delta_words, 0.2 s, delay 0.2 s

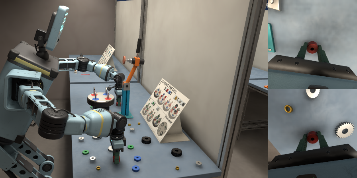R -48 701 980, 0 100 0, -26 0 96, 35. L -80 701 1692, 0 100 0, -27 0 96, 35. Base. Camera 719, 2 32 95, 100 -6 0

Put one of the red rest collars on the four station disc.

R up 61 away 6 close 34 L left 1 up 36 away 1 tipaway 0 close 34 B500500500
